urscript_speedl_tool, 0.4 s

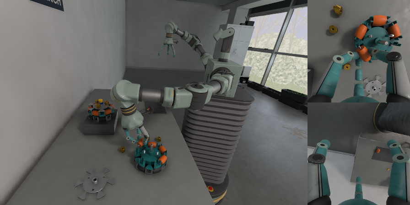R 140 147 1482, 0 100 0, -20 0 -98, 142, tips 0 -82 147, 71 41 147, -71 41 147. L -38 426 532, 27 96 5, 78 -19 -59, 15, tips 0 33 146, 6 -3 145, -6 -3 145. Base. Camera 513, 3 41 91, 100 -7 0

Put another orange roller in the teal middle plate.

speedl(in_tool([0.000, 0.000, 0.000, 0.00, 0.00, 0.00]), a=5) # right
rq_move(0) # right
set_thumb([0.000, 0.000, 0.000]) # right
set_index([0.000, 0.000, 0.000]) # right
set_middle([0.000, 0.000, 0.000]) # right
speedl(in_tool([0.003, -0.004, 0.000, 0.00, 0.00, 0.00]), a=5) # left
rq_move(254) # left
set_thumb([0.000, 0.000, 0.000]) # left
set_index([0.000, 0.000, 0.000]) # left
set_middle([0.000, 0.000, 0.000]) # left
set_base([0.000, 0.000, 0.000])
